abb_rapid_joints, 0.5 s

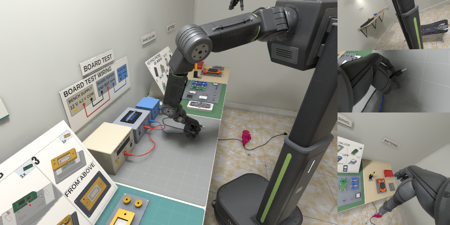R joints 122 33 -97 95 85 -80 63, 560 -97 518, 0 0 -100, 100 0 0, 81, tips 13 -10 103, 18 89 104, 3 89 105, -11 90 102, -24 88 86. L joints 57 86 -125 87 -33 48 48, 164 447 20, -21 0 -98, -2 100 0, 1, tips 15 -28 90, 17 -47 92, 5 -38 53, -9 -35 47, -18 -34 43. Torso joints 882. Base. Camera -430 884 596, 76 -39 -52, -47 -89 -1
T_ROB_R: MoveAbsJ [122.0,32.8,-97.4,94.7,84.9,-80.4,62.7], vmax, fine, tool0;
T_ROB_R: g_MoveTo 80.6;
T_ROB_R: Set_thumb [12.6,-10.3,103.3];
T_ROB_R: Set_index [17.7,89.0,104.3];
T_ROB_R: Set_middle [3.3,89.5,105.3];
T_ROB_R: Set_ring [-10.5,89.9,102.2];
T_ROB_R: Set_little [-23.7,87.8,85.8];
T_ROB_L: MoveAbsJ [57.2,85.8,-125.4,86.6,-33.3,48.0,48.4], vmax, fine, tool0;
T_ROB_L: g_MoveTo 1.4;
T_ROB_L: Set_thumb [14.5,-28.2,90.0];
T_ROB_L: Set_index [16.8,-46.8,91.6];
T_ROB_L: Set_middle [5.4,-37.6,52.8];
T_ROB_L: Set_ring [-8.7,-34.6,47.4];
T_ROB_L: Set_little [-18.0,-34.1,43.1];
Set_torso [882.0];
Set_base [0.0,0.0,0.0];

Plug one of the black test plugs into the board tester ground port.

T_ROB_L: MoveAbsJ [58.4,84.7,-124.7,84.7,-47.2,55.7,42.6], vmax, fine, tool0;
T_ROB_L: g_MoveTo 0.3;
T_ROB_L: Set_thumb [15.6,-33.7,87.6];
T_ROB_L: Set_index [17.1,-41.8,89.2];
T_ROB_L: Set_middle [5.4,-37.5,53.2];
T_ROB_L: Set_ring [-8.8,-34.7,47.2];
T_ROB_L: Set_little [-17.7,-34.1,43.1];
Set_base [-0.1,0.1,0.0];
